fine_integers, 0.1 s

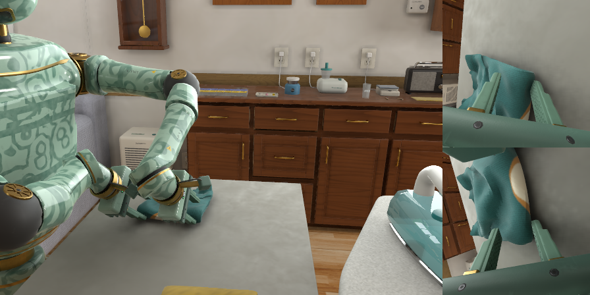R 344 116 33, 26 68 -68, 8 -72 -69, 45. L 469 136 34, 11 72 -69, 9 -70 -71, 44. Base. Camera 823 -673 487, -31 90 -31, 95 33 0
34380,11592,3296,-23515,264,-3501,4482,46932,13620,3368,-23379,-472,-1670,4430,0,0,0

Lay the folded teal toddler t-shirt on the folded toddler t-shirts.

34457,12296,2945,-23371,303,-3467,4474,46959,13999,3438,-23389,-475,-1657,4428,4,7,3
